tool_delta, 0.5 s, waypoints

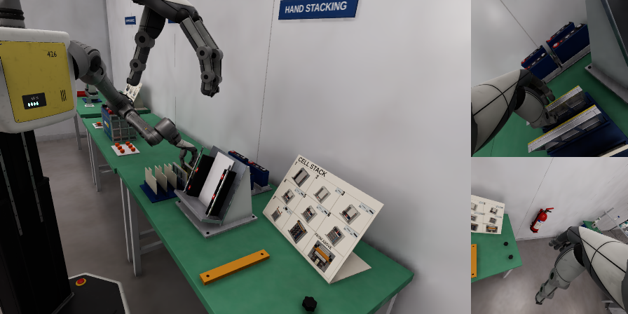R -90 57 428, 0 100 0, 97 0 -24, 104, tips 9 -10 133, 25 112 135, 7 113 135, -11 113 131. L -195 579 1272, 0 100 0, -82 0 -57, 26, tips 15 -30 135, 25 -72 136, 6 -72 135, -11 -72 131. Base. Camera 682, 3 38 93, 100 -7 0

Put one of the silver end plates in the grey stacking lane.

R500500500500500500500 L500500508500500500491t501494500i500505500m500504500r500504500 B500500500
